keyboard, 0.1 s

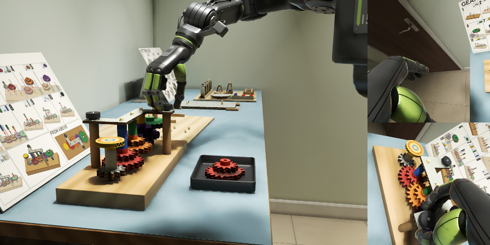R -37 138 876, 1 100 1, -83 1 -56, 32, tips 15 23 125, 24 71 125, 6 71 125, -10 41 65, -21 40 59. L 32 -164 588, 0 100 0, 93 0 36, 96, tips 15 12 123, 21 -106 124, 4 -106 125, -13 -107 122, -28 -104 102. Base. Camera 1108, 0 20 98, 100 0 0

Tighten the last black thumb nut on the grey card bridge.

R> q7
